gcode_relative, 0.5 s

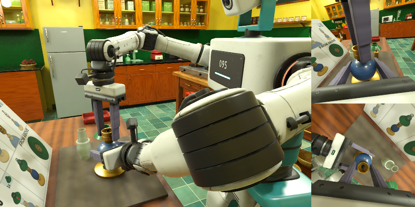R 492 -45 142, 0 0 -100, 77 -64 0, 53. L 503 -63 77, 47 -81 -34, -86 -50 0, 85. Base. Camera 414 558 435, -12 -94 -31, -99 13 -1

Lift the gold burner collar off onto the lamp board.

T1 G91 G1 X-0.1 Y0.0 Z-0.3 A-0.1 B0.1 C-52.8 S53.1
T2 G91 G1 X0.0 Y0.0 Z0.0 A0.0 B0.0 C0.0 S76.0
